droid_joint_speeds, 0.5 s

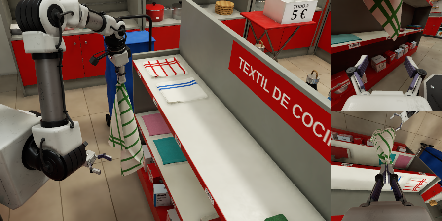R joints 168 -14 106 16 -54 26, 504 -174 1081, 14 0 -99, 50 87 7, 2. L joints 55 -7 34 94 -84 21, 498 -53 548, 0 -100 0, -100 0 0, 90. Torso joints 557. Camera -372 -755 1686, 74 33 -59, 43 -90 3

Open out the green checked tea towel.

[0.00, 0.00, 0.01, 0.00, 0.01, -0.01, 0.99, -0.01, 0.00, -0.02, 0.00, 0.00, 0.01, 0.06, 0.045]
